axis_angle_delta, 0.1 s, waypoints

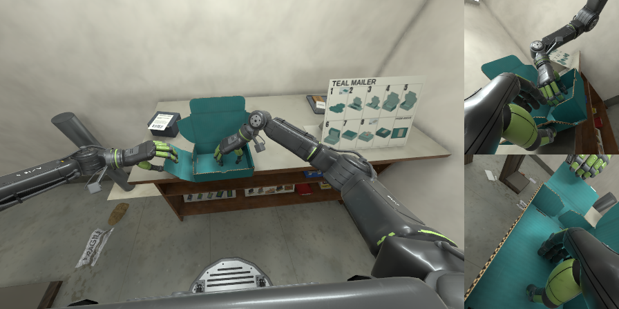R 507 -21 837, 0 1 -100, -4 100 1, 51, tips 15 15 123, 21 80 125, 4 82 125, -13 83 122, -28 85 109. L 452 191 914, 16 -62 -76, -20 74 -65, 37, tips 15 -20 124, 21 -72 126, 4 -73 125, -13 -73 122, -27 -75 109. Base. Head -4 49. Camera 98 -3 1352, 66 -5 -75, -7 -100 0

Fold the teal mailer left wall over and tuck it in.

right position: -0.1 -0.3 -1.0; rotation: -0.94 0.34 0.06 0.5; gripper: 5.4; thumb: 0.0 -0.3 0.0; index: 0.0 0.2 0.0; middle: 0.0 0.0 0.0; ring: 0.0 0.0 0.0; little: 0.0 0.0 0.0
left position: 0.4 -1.5 1.4; rotation: 0.98 0.14 0.11 2.1; gripper: 3.5; thumb: 0.0 -0.2 0.0; index: 0.0 0.0 0.0; middle: 0.0 0.1 0.0; ring: 0.0 -0.1 0.0; little: 0.0 0.0 0.0
base: 0.1 0.0 0.0
head: -0.5 -0.1
